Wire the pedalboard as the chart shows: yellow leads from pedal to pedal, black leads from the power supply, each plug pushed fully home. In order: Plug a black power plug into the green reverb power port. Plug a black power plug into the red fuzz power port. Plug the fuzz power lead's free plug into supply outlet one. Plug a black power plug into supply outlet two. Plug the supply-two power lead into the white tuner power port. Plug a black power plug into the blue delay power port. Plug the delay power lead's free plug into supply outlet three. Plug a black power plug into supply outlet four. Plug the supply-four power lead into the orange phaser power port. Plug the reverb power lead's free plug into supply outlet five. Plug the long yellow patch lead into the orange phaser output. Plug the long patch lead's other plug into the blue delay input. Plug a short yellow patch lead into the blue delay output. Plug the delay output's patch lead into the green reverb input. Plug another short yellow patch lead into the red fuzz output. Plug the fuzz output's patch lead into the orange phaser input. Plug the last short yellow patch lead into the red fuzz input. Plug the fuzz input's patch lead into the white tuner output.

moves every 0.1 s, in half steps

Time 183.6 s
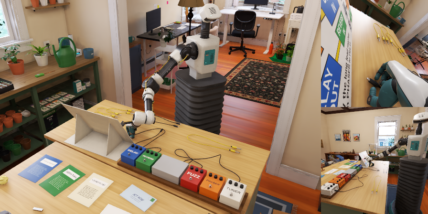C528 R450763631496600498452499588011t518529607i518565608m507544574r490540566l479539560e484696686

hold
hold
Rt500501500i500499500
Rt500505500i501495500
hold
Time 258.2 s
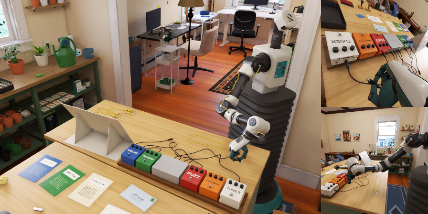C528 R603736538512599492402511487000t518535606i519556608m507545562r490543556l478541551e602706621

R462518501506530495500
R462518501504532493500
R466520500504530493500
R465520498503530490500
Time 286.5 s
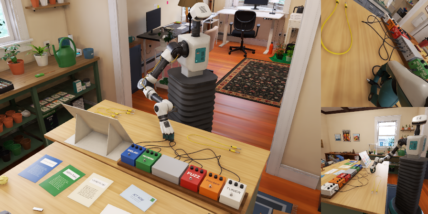C528 R514763621500600500541500409001t518534606i519556608m506544565r490541558l479541553e473709716

R502494501m500501498
R502488499t501507497i501492496m500501498r499501498l500501499
R502482499
R502480499
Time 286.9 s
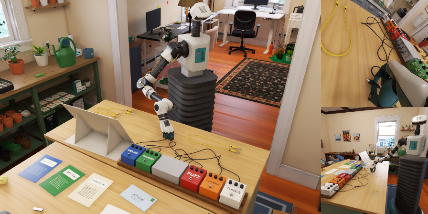C528 R514761620500600500541500409001t517535606i519556608m506545563r490542557l479542552e472707715

R504480501
R504482501r500501499l500500499
R502480501
R500480500
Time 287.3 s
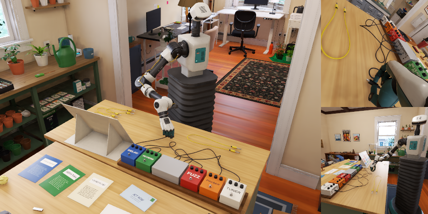C528 R514756621500600500541500409001t518535606i519556608m506545563r490542556l478542551e469704714

R502478501
R504480501
R504482501
R502488499
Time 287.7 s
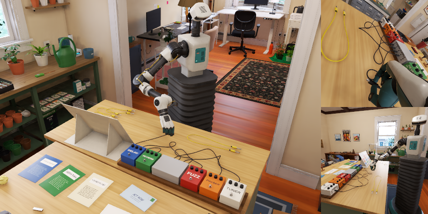C528 R514752621500600500541500409001t518535606i519556608m506545563r490542556l478542551e465700713

R502492499
R502498499
hold
hold
R500496500500502500500
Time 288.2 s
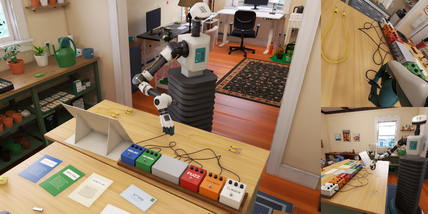C528 R514751621500600500541500409001t518535606i519556608m506545563r490542556l478542551e465699712

R497488497500504500500
R491474495499506502500
R487466494500510500500
R485464493502516501500
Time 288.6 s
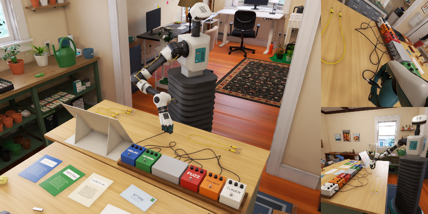C528 R512747620500600500538500408001t518535606i519556608m506545563r490542556l478542551e460692710

R483470495502522501500
R483480495502528501500
R482490497502532499500
R482496497501536498500
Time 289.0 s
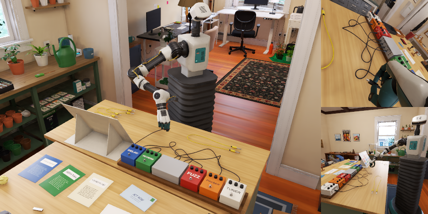C528 R508741619501600501520501402001t518535606i519556608m506545563r490542556l478542551e456684708

R480498498502536501500
R480500496502536501500
R480498496502536501500
R480500496502538501500
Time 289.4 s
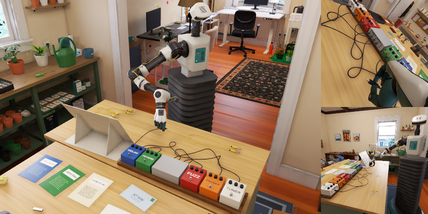C528 R504741619502600502498502400001t518535606i519556608m506545563r490542556l478542551e457686708

R480498496502536501500
R480500496502536499500
R480500496500536500500
R480500496502538501500
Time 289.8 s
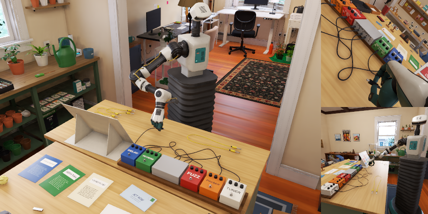C528 R500740618503600503474504404001t518535606i519556608m506545563r490542556l478542551e460691708

R480498496502536501500
R480498496502536501500
R478500497502536501500
R480498498502536501500
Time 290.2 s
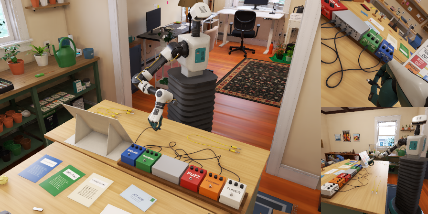C528 R495739618504600503448505415001t518535606i519556608m506545563r490542556l478542551e464697708

R478498497502536501500
R480498496502536501500
R478498496502538499500
R480498498502538499500
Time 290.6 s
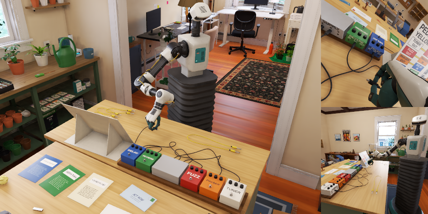C528 R490739617506600503428506431001t518535606i519556608m506545563r490542556l478542551e469701705

R480498498502536501500
R480500498502536501500
R480498496502536501500
R478498496502536501500
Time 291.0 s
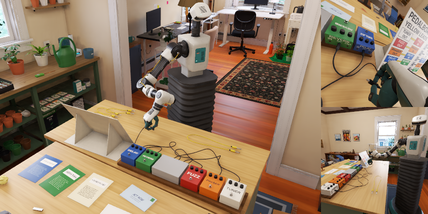C528 R486738616507600503413508451001t518535606i519556608m506545563r490542556l478542551e473703702

R480498498502536501500
R482498499500534500500
R484498499500528500500
R488498498500520500500
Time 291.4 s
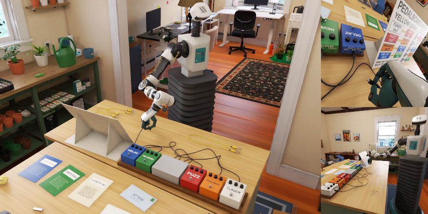C528 R482737616508600502405508471001t518535606i519556608m506545563r490542556l478542551e477704698

R494500500502514501500
hold
hold
R501502502
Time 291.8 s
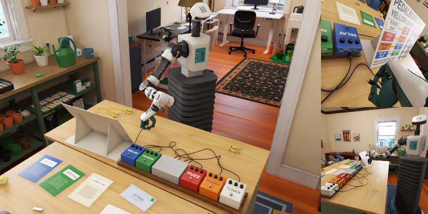C528 R481737615508600502403508477001t518535606i519556608m506545563r490542556l478542551e478705697

hold
hold
B502501500
B508505500
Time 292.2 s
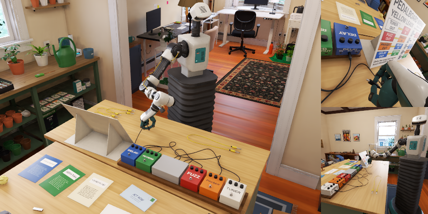C528 R481737616508600502403508477001t518535606i519556608m506545563r490542556l478542551e478704697

B517510500
B526516500
B534520500
B541525500
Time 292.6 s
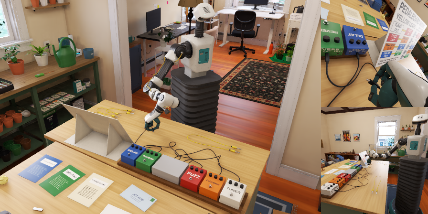C528 R490737610508600502403508477001t518535606i519556608m506545563r490542556l478542551e488705690

B545527500
B548529500
B551530500
B550530499
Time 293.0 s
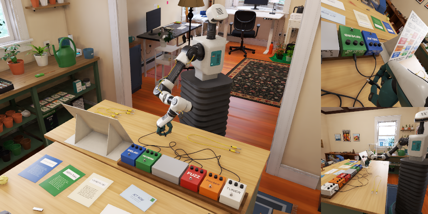C528 R509737597508600502403508477001t518535606i519556608m506545563r490542556l478542551e506704678

R502502499 B547528499
B544527500
B538523500
B531519500
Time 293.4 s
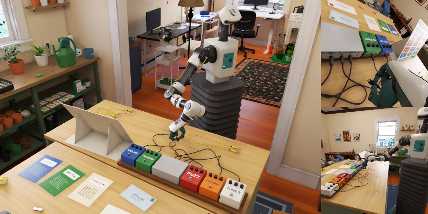C528 R526737585508600502403508477001t518535606i519556608m506545563r490542556l478542551e524704666

B522513500
B514508500
hold
hold
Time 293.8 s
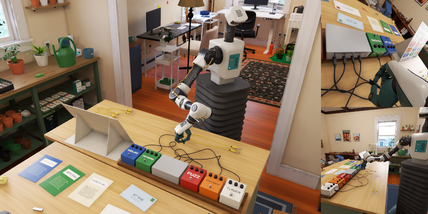C528 R533737580508600502403508478001t518535606i519556608m506545563r490542556l478542551e529704662

hold
hold
hold
hold
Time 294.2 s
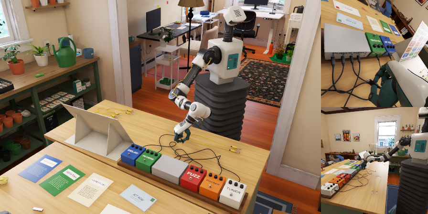C528 R532737581508600502403508477001t518535606i519556608m506545563r490542556l478542551e530704662

hold
hold
hold
R500502500501504498500
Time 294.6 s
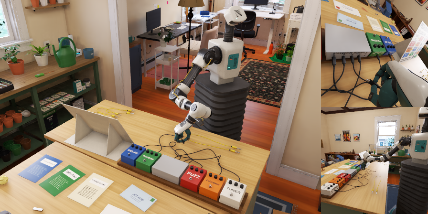C528 R532737581508600502403508477001t518535606i519556608m506545563r490542556l478542551e530704662

R496506499499508498500
R491510495500514494500
R483514493498522491500
R478518491500528487500
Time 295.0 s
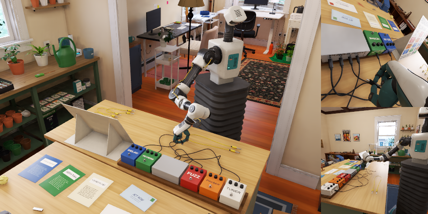C528 R530739580512599501402512486001t518535606i519556608m506545563r490542556l478542551e529703661

R476520491498532487500
R476520491498534485500
R476520491498536485500
R476520491498534485500
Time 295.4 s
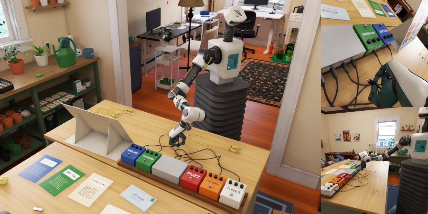C528 R526743578522598496403522509001t518535606i519556608m506545563r490543556l478542551e528700658

R475522492498534487500
R473522492498534487500
R474522490498534485500
R473522486496532484500
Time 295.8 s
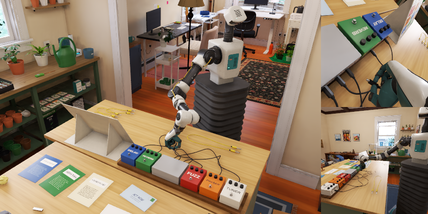C528 R520747575529595489410531530001t518535606i519556608m506545563r490543556l478542551e528698655

R475524480496530484500
R475528474494526484500
R480528471494522486500
R484522476495514490500
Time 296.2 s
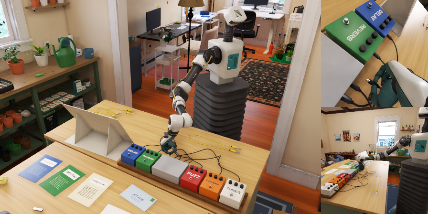C528 R515752570537591480421542545001t518535606i519556608m506545563r490543556l478542551e531696650

R492514485495508494500
R497506495497504497500
R500502500
hold
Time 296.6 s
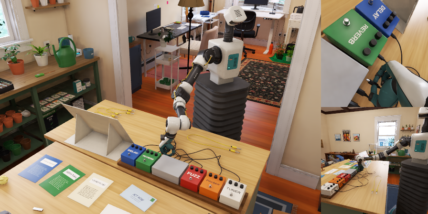C528 R514754568539589477424546547001t518535606i519556608m506545563r490543556l478542551e533696647

hold
R501500502
hold
hold
R501498504
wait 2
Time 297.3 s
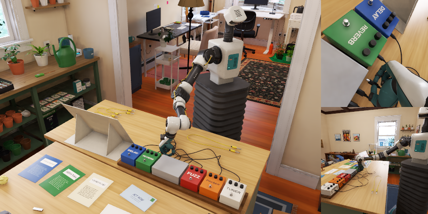C528 R514753568539589477424546547001t518535606i519556608m506545563r490543556l478542551e533695648

hold
R501500498
R501500496500502500500
R502502494
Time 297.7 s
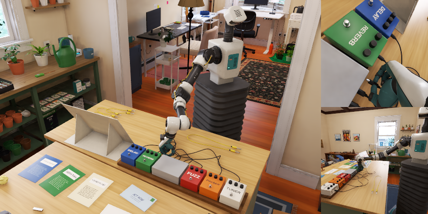C528 R514753567539589477425546548001t518535606i519556608m506545563r490542556l478542551e533695647

R500502494500502500500
R498502493500502500500
R497500495
R499500498
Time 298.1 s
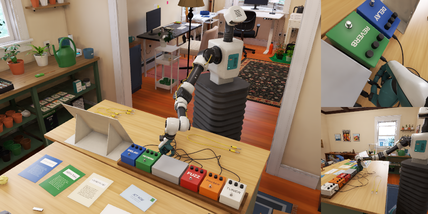C528 R513754566539589476425546548001t518535606i519556608m506545563r490543556l478542551e536695644

R499500498
R499500498
R499500496
R499500496
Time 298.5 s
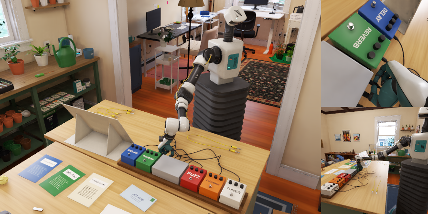C528 R513754564539589476425546548001t518535606i519556608m506545563r490543556l478542551e537694643

R499500496
hold
hold
hold
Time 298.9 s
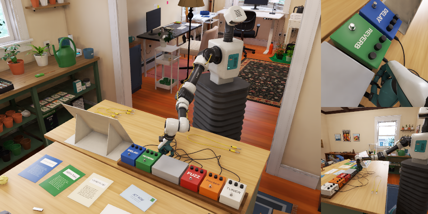C528 R513754564539589476425546548001t517535606i519556608m506545563r490543556l478542551e539694641

R501500498t501508496i502491495
R499500498t501511495i502489493
R499500496
R499500496t502511495i501488493
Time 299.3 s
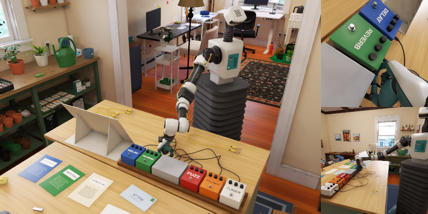C528 R512754564539589477426545549000t517536606i525555608m506545563r490543556l478542551e539693640

R500496492r500501500
R500496492
R502500494
R500500494
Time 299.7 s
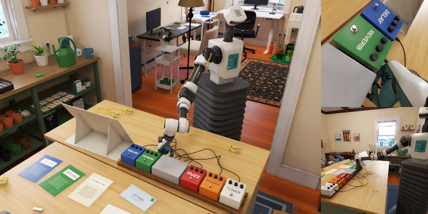C528 R512754562539589476425546549000t516535606i518556609m506545563r490543556l478542551e541692639

R498500493
R498500493
hold
hold
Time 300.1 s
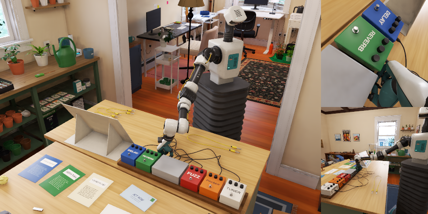C528 R511754562539589476425546549000t516535606i518556609m506545563r490543556l478542551e542691637

hold
Rt504510495i502489493m500500499
R502500501t504507497i502491495
R504500501t504505498i501493496
